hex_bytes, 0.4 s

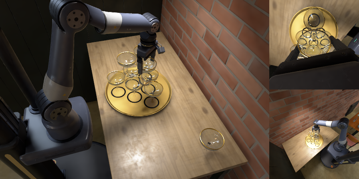R 55 647 747, -1 100 -1, -55 -1 -83, 105. Base. Camera 888, 0 74 67, 100 1 0

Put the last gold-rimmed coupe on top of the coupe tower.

8057FA7A4800800800000800800800
